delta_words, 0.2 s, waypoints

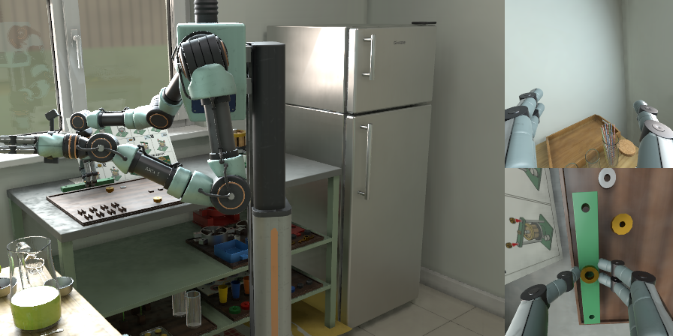R -630 600 2078, 0 100 0, 60 0 -80, 22, tips 0 -19 145, 12 20 146, -12 20 146. L -585 276 1288, -99 -8 -10, -11 18 98, 126, tips 0 75 145, 12 -74 147, -12 -74 147. Base. Camera 650, 0 26 97, 100 1 0

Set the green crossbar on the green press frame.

R right 6 up 51 away 8 cw 8 close 15t500525487i500481493m500479492 L right 1 near 1 tipaway 0 B500500500
